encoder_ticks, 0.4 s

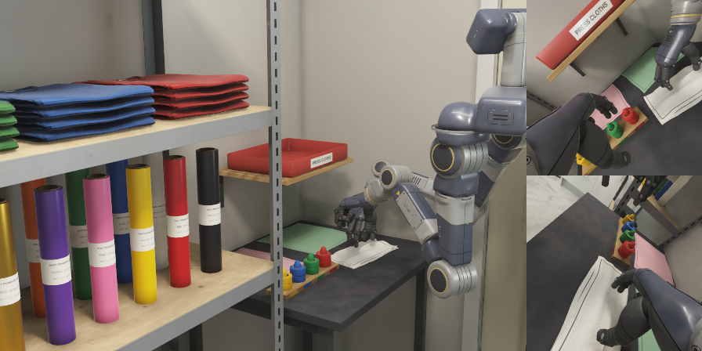R joints 17 33 -18 72 46 -93 -73, 515 -141 808, 0 0 -100, 19 98 0, 74, tips 15 2 124, 24 91 125, 6 91 125, -10 41 66, -21 39 60. L joints -20 4 -6 124 -12 -80 13, 433 73 914, 21 -3 -98, -96 16 -21, 68, tips 15 -5 124, 24 -88 125, 6 -88 125, -10 -40 67, -21 -39 60. Torso joints 573. Base. Camera -461 1659 1490, 59 -77 -22, -80 -61 -2
2244,2420,1845,2862,2571,985,1214,74,15,2,124,24,91,125,6,91,125,-10,41,66,-21,39,60,1822,2090,1982,3463,1911,1134,2195,68,15,-5,124,24,-88,125,6,-88,125,-10,-40,67,-21,-39,60,573,0,0,2048

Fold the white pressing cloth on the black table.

2238,2432,1841,2843,2582,977,1188,75,15,2,124,24,92,125,6,92,125,-10,41,66,-21,39,59,1822,2090,1982,3463,1911,1134,2195,68,15,-5,124,24,-89,125,6,-89,126,-10,-40,66,-21,-39,59,573,0,0,2048
